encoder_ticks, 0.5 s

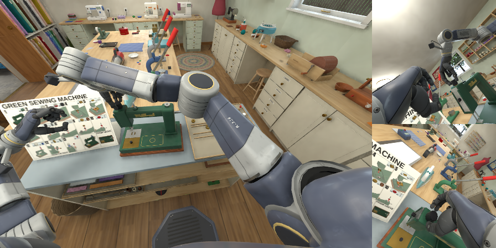R joints -27 99 -85 39 58 -85 67, 574 198 272, 0 0 -100, 100 -4 0, 35, tips 15 21 124, 23 71 126, 6 72 126, -10 40 66, -21 39 60. L joints 63 48 -30 59 126 -93 -76, 515 364 272, 46 -79 -41, -23 34 -91, 12, tips 17 -28 106, 17 -66 108, 6 -43 74, -10 -40 66, -21 -39 59. Torso joints 647. Base. Head -11 50. Camera 110 -13 624, 63 -13 -77, -20 -98 0
1742,3171,1077,2487,2702,1082,2810,35,15,21,124,23,71,126,6,72,126,-10,40,66,-21,39,60,2763,2596,1707,2718,3483,991,1185,12,17,-28,106,17,-66,108,6,-43,74,-10,-40,66,-21,-39,59,647,0,0,2048,1918,2614

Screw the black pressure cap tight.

1836,3157,1122,2590,2753,1183,2606,35,15,21,124,23,71,126,6,73,126,-10,40,66,-21,40,59,2763,2598,1708,2720,3484,992,1188,12,17,-28,106,17,-66,108,6,-44,73,-10,-40,66,-21,-39,59,645,0,0,2048,1918,2614
